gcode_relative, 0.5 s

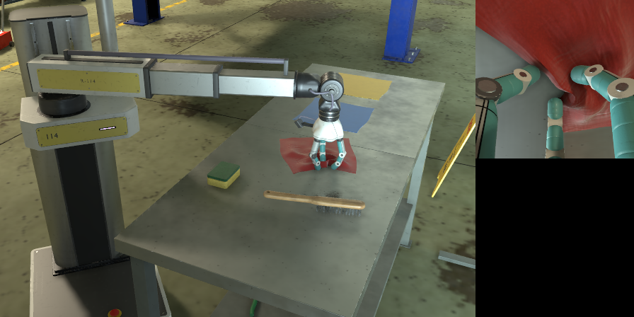R 417 727 18, 0 1 -100, -27 96 1, 38, tips 0 -26 150, 23 14 149, -24 14 150. Camera 1637 33 792, -83 28 -48, 32 95 0

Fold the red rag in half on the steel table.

G91 G1 X1.3 Y-1.1 Z1.5 A0.0 B0.0 C-0.1 S25.1
M100 (thumb) 0.0 46.6 -7.2
M100 (index) -40.7 -24.0 -4.7
M100 (middle) 39.2 -23.0 -3.0
